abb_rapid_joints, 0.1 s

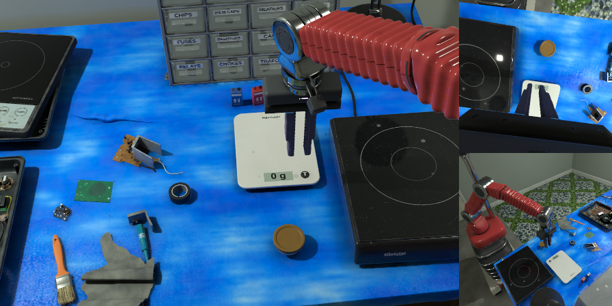R joints -30 41 71 -1 66 30, 617 342 154, 4 0 -100, 0 100 0, 19. Camera -200 457 1036, 68 1 -73, -4 -100 -5
MoveAbsJ [-30.2,41.0,71.4,-1.1,65.6,30.5], vmax, fine, tool0;
g_MoveTo 19.2;

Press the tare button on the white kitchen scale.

MoveAbsJ [-28.0,45.8,68.6,-1.3,63.1,28.4], vmax, fine, tool0;
g_MoveTo 0.3;
